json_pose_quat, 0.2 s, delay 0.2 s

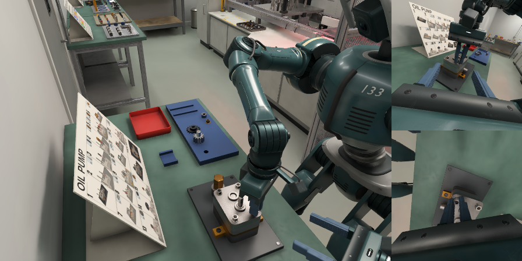R 441 102 106, 0 1 -100, 85 53 1, 12. L 395 220 138, 45 -88 -13, -89 -45 -1, 75. Base. Camera 725 446 631, -29 -76 -57, -93 37 -2
{"right": {"position": [0.441, 0.102, 0.106], "rotation": [0.001, -0.486, -0.874, -0.005], "gripper": 0.012}, "left": {"position": [0.395, 0.220, 0.138], "rotation": [0.342, 0.641, -0.395, 0.562], "gripper": 0.075}, "base": [0.000, 0.000, 0.000]}

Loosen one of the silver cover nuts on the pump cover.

{"right": {"rotation": [-0.002, -0.035, -0.999, -0.006], "gripper": 0.006}}
